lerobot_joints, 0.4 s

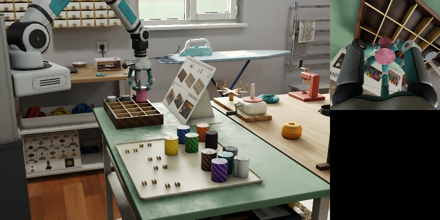R joints -13 42 95 0 43 -31, 616 132 961, 0 -1 -100, 71 71 -1, 47, tips 0 -31 146, 29 -9 146, 19 25 146, -19 27 146, -31 -10 146. Torso joints 780. Base. Camera -382 -1441 1396, 56 78 -28, 81 -59 -1
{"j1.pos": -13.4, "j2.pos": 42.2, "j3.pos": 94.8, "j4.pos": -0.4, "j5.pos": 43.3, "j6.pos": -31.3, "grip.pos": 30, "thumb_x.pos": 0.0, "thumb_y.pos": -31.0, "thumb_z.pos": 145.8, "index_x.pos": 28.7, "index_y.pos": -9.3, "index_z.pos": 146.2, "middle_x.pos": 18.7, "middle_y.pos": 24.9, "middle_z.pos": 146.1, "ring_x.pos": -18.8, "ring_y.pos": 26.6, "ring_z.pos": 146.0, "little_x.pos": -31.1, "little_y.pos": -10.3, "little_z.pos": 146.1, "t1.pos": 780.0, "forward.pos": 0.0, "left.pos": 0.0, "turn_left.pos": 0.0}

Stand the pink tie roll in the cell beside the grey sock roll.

{"j1.pos": -22.6, "j2.pos": 46.7, "j3.pos": 86.9, "j4.pos": -0.3, "j5.pos": 46.5, "j6.pos": -34.4, "grip.pos": 21, "thumb_x.pos": 0.0, "thumb_y.pos": -22.2, "thumb_z.pos": 142.1, "index_x.pos": 14.6, "index_y.pos": -3.4, "index_z.pos": 140.2, "middle_x.pos": 10.5, "middle_y.pos": 13.0, "middle_z.pos": 140.9, "ring_x.pos": -10.1, "ring_y.pos": 14.1, "ring_z.pos": 139.4, "little_x.pos": -17.2, "little_y.pos": -5.3, "little_z.pos": 141.0, "t1.pos": 780.0, "forward.pos": -0.1, "left.pos": 0.1, "turn_left.pos": 0.0}
